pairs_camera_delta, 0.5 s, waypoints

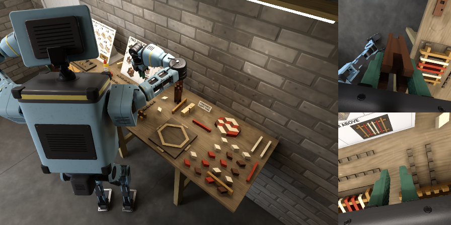R -181 -247 1432, 7 60 80, 73 52 -45, 17. L -703 -276 1297, 0 67 74, 66 -56 50, 36. Base. Camera 1076, 0 -67 -74

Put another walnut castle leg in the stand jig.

R: position x=+186 y=-42 z=-10 rotation rx=-3.6 ry=+5.9 rz=+12.0 | L: position x=+0 y=+0 z=+0 grip=-10 | base forward=+0 left=+0 turn_left=+0.0
